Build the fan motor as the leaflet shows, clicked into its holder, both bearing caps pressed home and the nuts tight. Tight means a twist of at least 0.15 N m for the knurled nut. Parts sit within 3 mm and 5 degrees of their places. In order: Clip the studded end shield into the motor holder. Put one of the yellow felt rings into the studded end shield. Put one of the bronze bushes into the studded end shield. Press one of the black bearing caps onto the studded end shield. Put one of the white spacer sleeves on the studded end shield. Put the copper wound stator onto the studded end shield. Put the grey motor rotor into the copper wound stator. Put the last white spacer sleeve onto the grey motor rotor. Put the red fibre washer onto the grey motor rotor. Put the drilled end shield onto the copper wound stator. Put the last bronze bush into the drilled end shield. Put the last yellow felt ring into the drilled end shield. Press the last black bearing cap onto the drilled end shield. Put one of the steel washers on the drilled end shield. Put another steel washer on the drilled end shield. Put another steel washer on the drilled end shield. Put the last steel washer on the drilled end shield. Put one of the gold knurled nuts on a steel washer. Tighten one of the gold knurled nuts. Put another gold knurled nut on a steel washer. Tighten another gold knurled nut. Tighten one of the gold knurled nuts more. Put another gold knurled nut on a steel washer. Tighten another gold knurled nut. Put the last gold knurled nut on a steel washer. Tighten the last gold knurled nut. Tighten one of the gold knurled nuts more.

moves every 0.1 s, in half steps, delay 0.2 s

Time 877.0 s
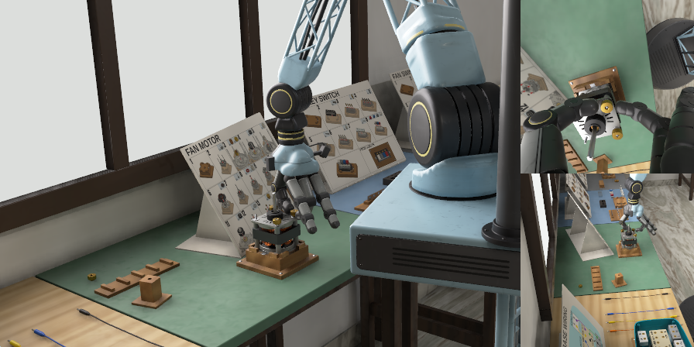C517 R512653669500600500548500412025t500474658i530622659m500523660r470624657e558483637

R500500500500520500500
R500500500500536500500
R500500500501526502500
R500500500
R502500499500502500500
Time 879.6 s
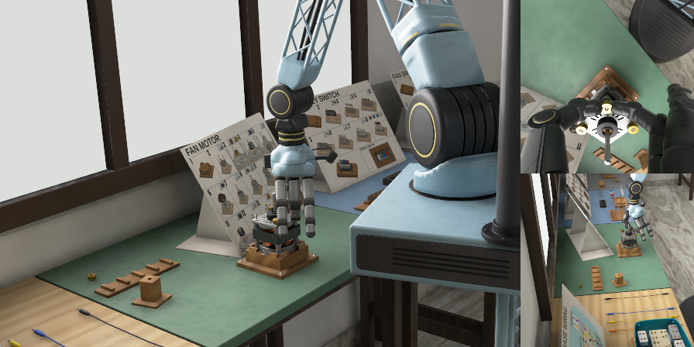C517 R512654669500600500492500400011t500480657i530606672m500515659r470600674e552481634

Ri500501499r500497501
Rt500506497i500499500m500488494
Rt500502499i500499500m500496498r500501500
R500498500t500499500m500499500
R500496500i500501500m500501500
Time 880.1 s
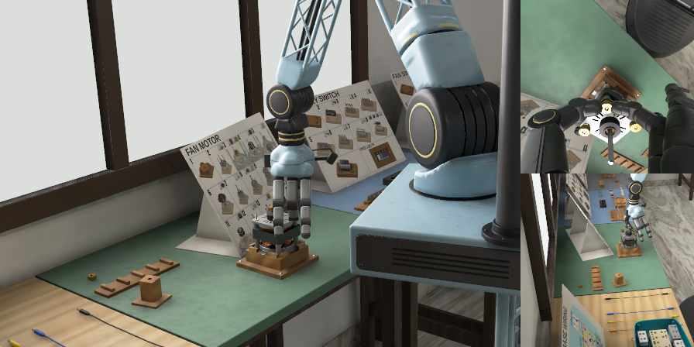C517 R512654669500600500491500400012t500480657i530602673m500515659r470596676e551481633

Rt500499500
Rm500500499
R500498500500496500500t500497499m500502499
R500498500500478500500t500495500i500506496m500506499r500509495
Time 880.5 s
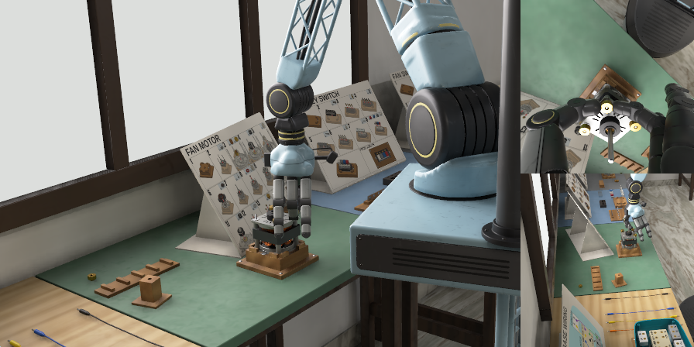C517 R512653669500600500491500400016t500478657i530604673m500517660r470598675e552481633

R500500500500458500500t500495501i500512492m500507500r500516490
R500500500500446500500t500498501i500516488m500504501r500519487
R500500500500448500500m500501501r500516489
R500500500500468500500t500501500i500509492r500511492
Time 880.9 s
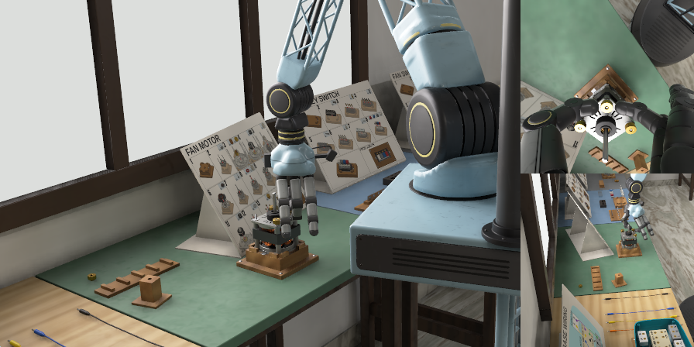C517 R512653669500600500518500402026t500474657i530615665m500524660r470612667e555481635

Ri500506495r500506495
R500500500
Rr500503497
R502500499500500500500r500505496
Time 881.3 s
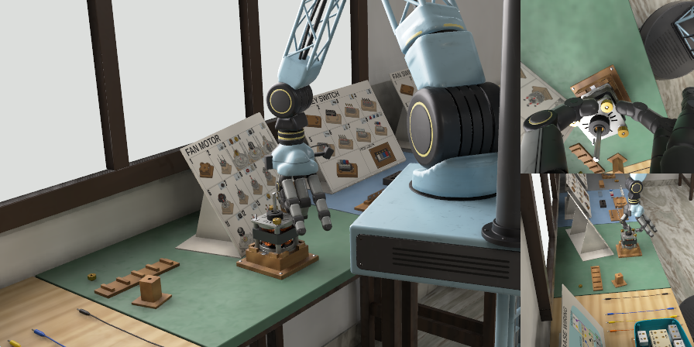C517 R512653669500600500532500405025t500475657i530624657m500523660r470621660e557482636

R500500500
Rr500503497
hold
hold
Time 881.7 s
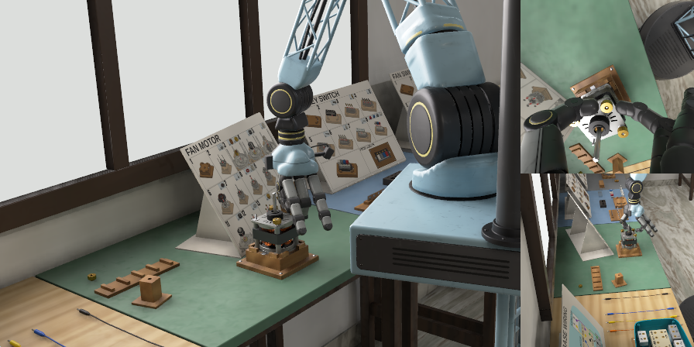C517 R512653669500600500532500405025t500475657i530624657m500523660r470625657e557482636

Rt500503500m500496500
Rt500505500m500495500
Rm500495500
Rt500504500m500495500
Rt500499500m500499500
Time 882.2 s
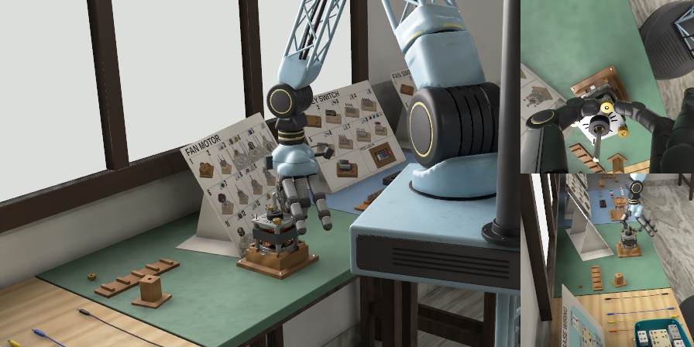C517 R512653669500600500532500405018t500478658i530624657m500519660r470625657e557482636

Rt500502498i500497502m500494496r500497503
R500502500t500506496i500493506m500488493r500493506
Rt500509495i500492506m500485491r500493506
Ri500492506m500486493r500492506
Rt500509496i500492506m500485493r500492506
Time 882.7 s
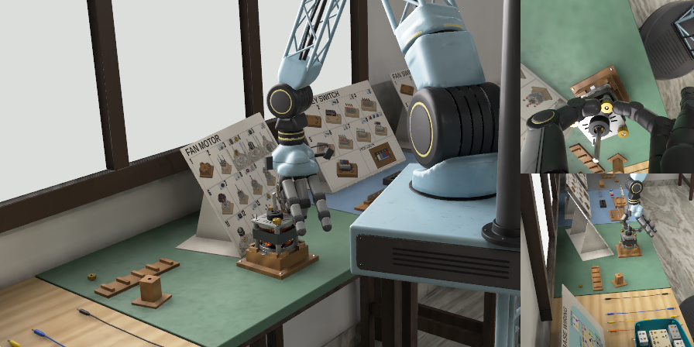C517 R512653669500600500532500405015t500479657i530618662m500517659r470619662e557482637

Ri500492505r500492506
Ri500492505r500492505
Ri500492505r500492505
R500502500i500492505r500492505
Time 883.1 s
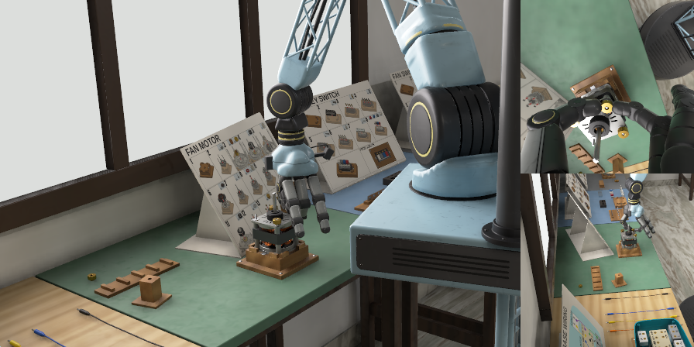C517 R512653669500600500532500405014t500479657i530608669m500517659r470610669e557482637

R500502500500524500500i500492505r500492505
R500502500500570500500i500492504r500494503
R500502500500576500500
R500502500500540500500
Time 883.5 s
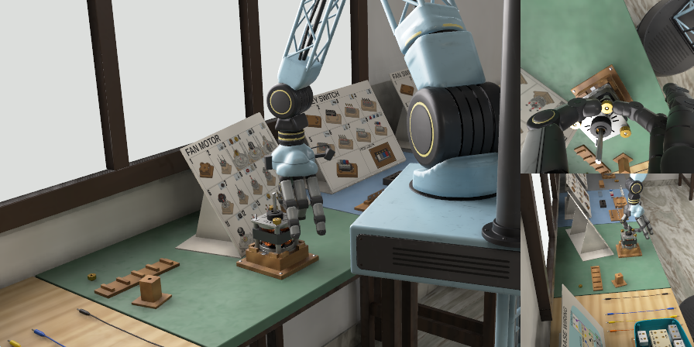C517 R512653669500600500509500400014t500480657i530599675m500517659r470600674e554482635

R500502500500510500500i500498501r500497501
hold
R501500502t500508497m500486493r500497501
hold
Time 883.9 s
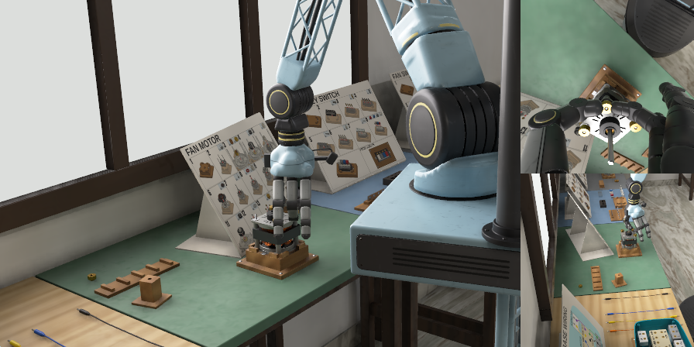C517 R512654669500600500490500400008t500482656i530595676m500514658r470596676e552481634

R500500500500500500500t500505498i500502499m500491496r500501499
R500500500t500501499m500497499r500503499
R500498500t500499500m500501501
R500496500t500498500m500501500
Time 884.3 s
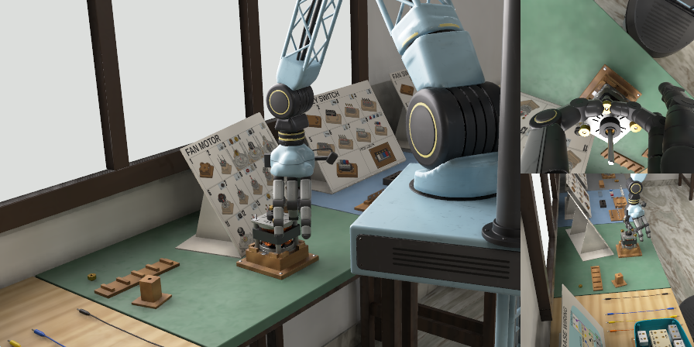C517 R512654669500600500491500400008t500483656i530596676m500514658r470596675e552481634

Rm500501500
Rt500498499m500501499
R500500500500494500500t500497500m500503500e495500498
R500500500500474500500t500495501i500511494m500506501r500510494
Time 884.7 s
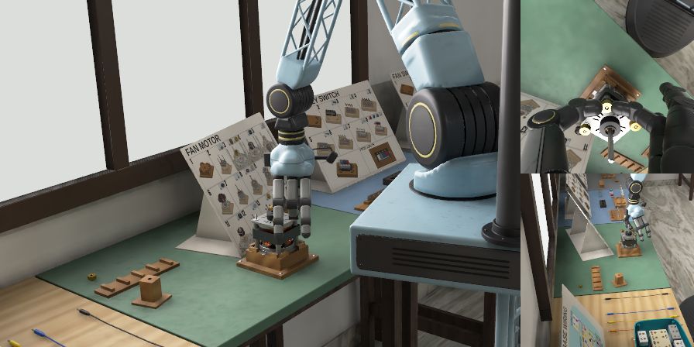C517 R512653669500600500491500400012t500480656i530597675m500516658r470598675e552481633

R500500500500456500500i500518489r500516490
R500500500500446500500i500519488m500504501r500518489
R500500500500450500500t500498501i500516489r500516489
R500500500500470500500i500510492r500510492
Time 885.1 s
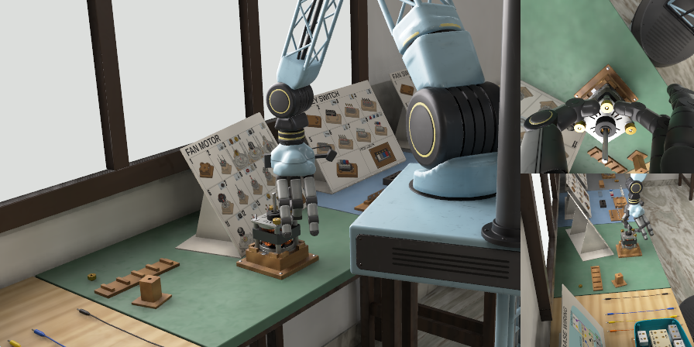C517 R512653669500600500519500402022t500476657i530613666m500521659r470613666e555481635

Ri500506495m500501501r500505495
Ri500504497r500503497
Rr500505496
Rr500505496
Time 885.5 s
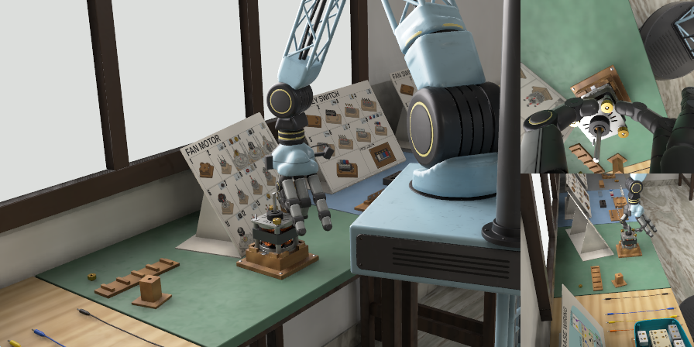C517 R512653669500600500532500405024t500475657i530624658m500523660r470620661e556482636

Rr500504496
hold
Rr500502498
Rr500504496
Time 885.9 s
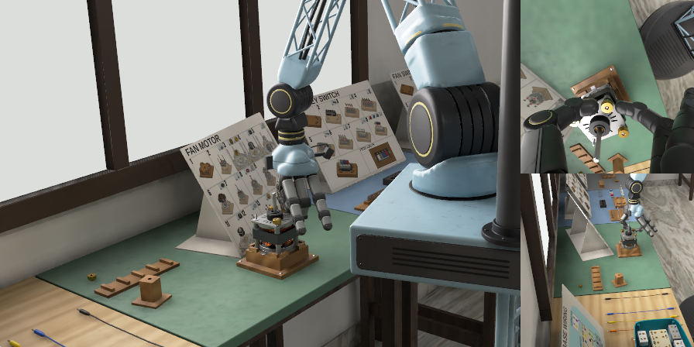C517 R512653669500600500532500405025t500475658i530625657m500523660r470622659e557482636

hold
Rt500502500m500498500r500503497
Rt500505500m500495500
Rm500495500
Rt500504501m500495500r500503497
Rt500499500m500499499
Rt500503498i500498502m500492496r500501499
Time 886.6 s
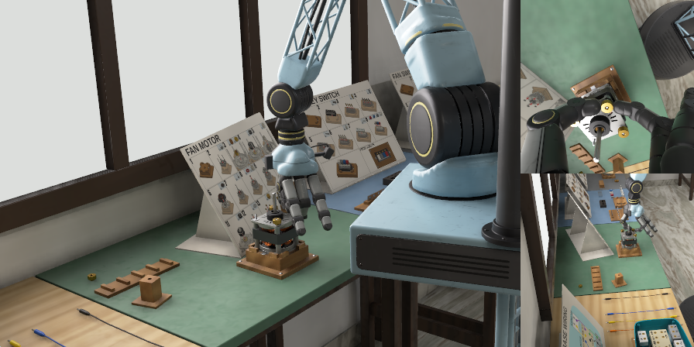C517 R512653669500600500532500405017t500479658i530625657m500518661r470621660e557482636

Rt500507496i500494505m500487493r500498501
Rt500510495i500492507m500484492r500495504
Rt500508496i500492506r500494505
Rt500509496i500492506m500486493r500495503
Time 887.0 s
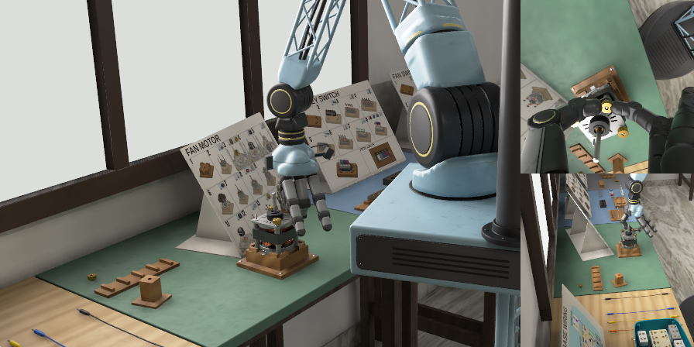C517 R513653669500600500532500405011t500480657i530620662m500514658r470615665e556482636

Ri500492506r500496502
Ri500492505r500496502
R498500501t500508496i500493505m500486493r500492505
R498502501i500495503r500492505
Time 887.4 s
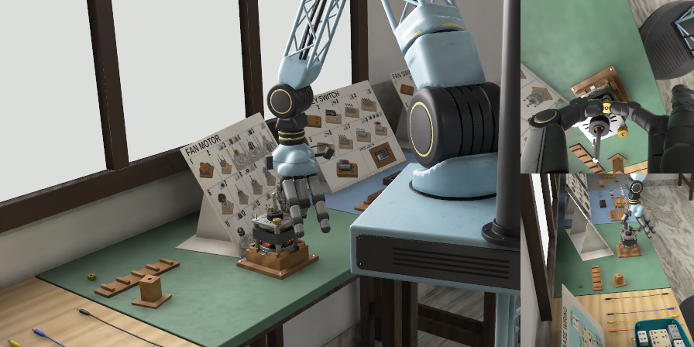C517 R513653669500600500532500405008t500482656i530610669m500513658r470609669e556482636

R500504500500506500500t500507497i500496502r500493504
R500506500500530500500i500499500
R500506500500554500500i500498501r500497501
R500506500499566498500i500496502r500497501
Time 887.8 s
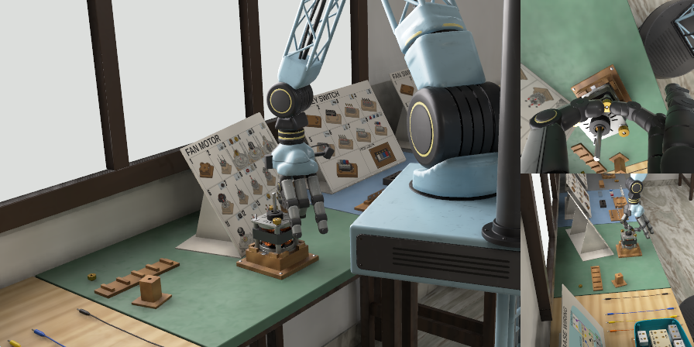C517 R512653669499600501523501403007t500484655i530604672m500513658r470600674e555481635

R502506499499562498500r500497501
R502506499500538500500i500496502r500496501
Ri500497501
Ri500497501
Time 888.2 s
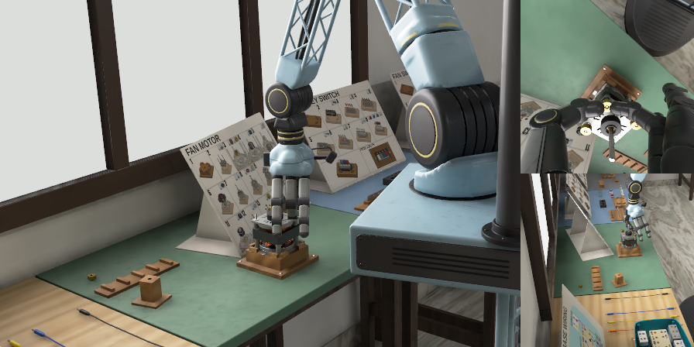C517 R512653669500600501483501401007t500484655i530600674m500514658r470596676e550481633

Ri500497501
Ri500497501
hold
Rt500503500i500505498m500493498r500506498
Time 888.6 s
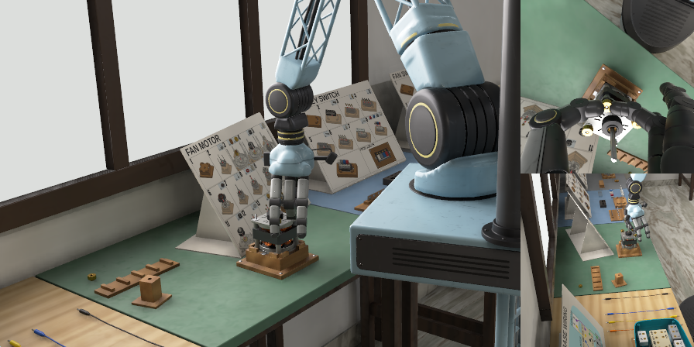C517 R512653669500600500482500402007t500483655i530595676m500513658r470594676e551481633

R502502499t500500501i500507497m500500501
Rt500498501i500508496m500502501r500507497
R503502501t500497500i500509495m500503500r500508496
Rt500495501i500511493m500504500r500511493
